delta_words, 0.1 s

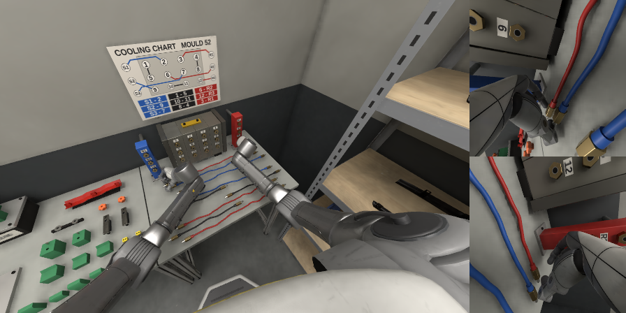R 83 673 708, 48 76 43, -61 -6 79, 14, tips 16 29 122, 18 73 123, 7 47 80, -11 44 71. L -366 703 455, -57 76 -30, 49 2 -87, 15, tips 16 -29 123, 18 -72 124, 7 -47 80, -11 -44 72. Base. Camera 710, 0 73 69, 100 0 0

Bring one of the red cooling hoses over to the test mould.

R right 0 open 1t500500500i500500500m500500500r500500500 L right 6 down 1 away 3 tipaway 1 open 1t500500500i500500499m500500500r500500500 B500500500
